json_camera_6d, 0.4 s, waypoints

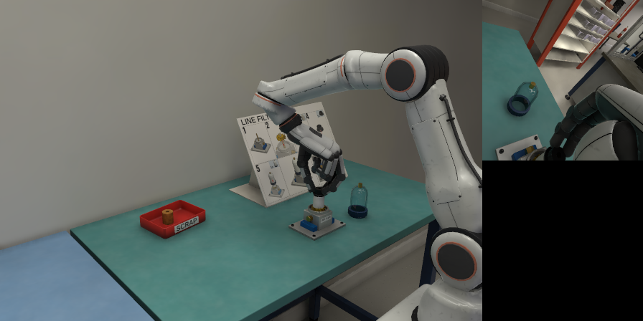R 221 74 1268, 3 94 33, 98 5 -20, 17, tips 22 47 176, 34 85 177, 8 84 177, -14 61 79, -31 60 72. Base. Camera 614, 0 -94 -33
{"arm": {"position": [0.221, 0.074, 1.268], "rotation": [0.206, -0.331, 0.921, 0.978, 0.046, -0.202], "gripper": 0.017, "thumb": [0.022, 0.047, 0.176], "index": [0.034, 0.085, 0.177], "middle": [0.008, 0.084, 0.177], "ring": [-0.014, 0.061, 0.079], "little": [-0.031, 0.060, 0.072]}, "base": [0.000, 0.000, 0.000]}

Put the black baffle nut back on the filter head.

{"arm": {"position": [0.222, 0.075, 1.270], "rotation": [0.899, -0.139, 0.416, 0.438, 0.271, -0.857], "gripper": 0.002, "thumb": [0.023, 0.064, 0.170], "index": [0.032, 0.077, 0.175], "middle": [0.009, 0.078, 0.174], "ring": [-0.015, 0.061, 0.079], "little": [-0.030, 0.059, 0.073]}, "base": [0.000, 0.000, 0.000]}
